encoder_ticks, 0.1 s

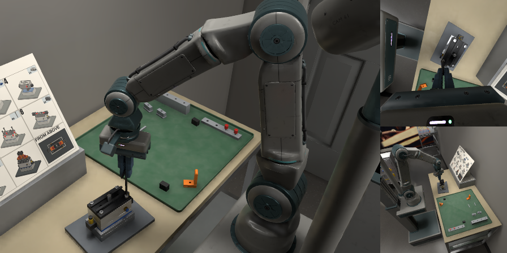R joints -6 6 16 126 -2 48 -90, 399 132 200, 0 0 -100, 91 41 0, 4. Torso joints 506. Base. Camera -101 662 922, 41 -67 -62, -81 -58 8
1984,2120,2235,3481,2022,2594,1018,4,506,0,0,2048

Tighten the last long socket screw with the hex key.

2010,2121,2263,3481,2017,2594,688,0,506,0,0,2048
